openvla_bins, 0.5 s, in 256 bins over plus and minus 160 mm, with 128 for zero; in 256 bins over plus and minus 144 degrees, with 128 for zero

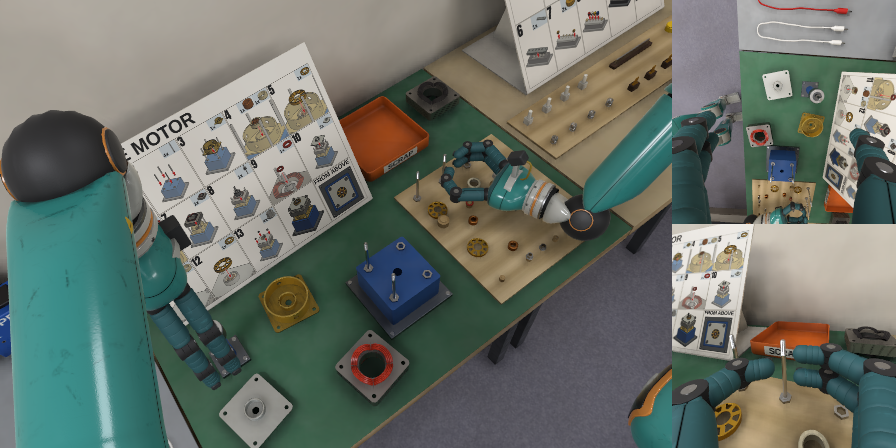R 197 -106 920, -80 -41 44, 58 -71 39, 16, tips 0 -17 129, 12 16 130, -12 16 130. L -153 92 543, 11 56 82, -58 -63 51, 126, tips 0 75 145, 12 -74 147, -12 -74 147. Base. Camera 778, -11 -56 -82

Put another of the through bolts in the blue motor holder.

121 125 132 128 128 128 32 128 128 128 128 129 129 128 128 128 128 128 128 128 128 128 255 128 128 128 128 128 128 128 128 128 128 128 128
